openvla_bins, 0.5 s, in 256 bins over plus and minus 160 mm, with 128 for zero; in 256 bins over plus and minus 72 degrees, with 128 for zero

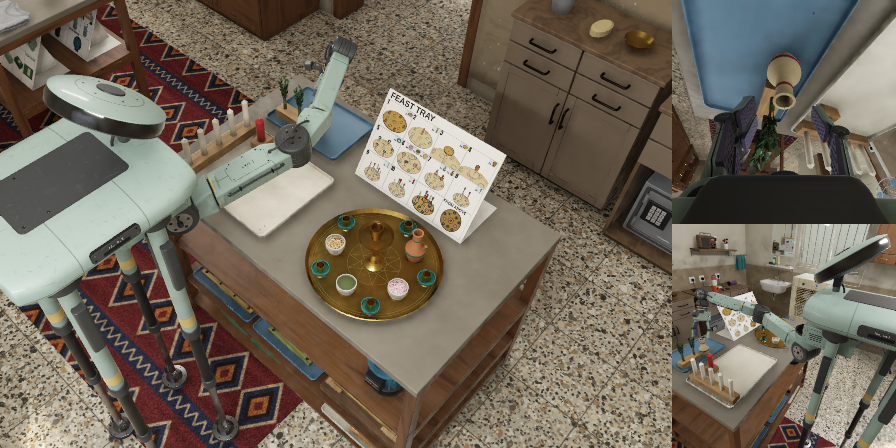R -67 -395 2170, -36 48 80, -34 73 -60, 70. Base. Camera 2377, 1 -63 -78

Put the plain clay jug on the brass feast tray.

128 163 170 128 128 128 150 128 128 128
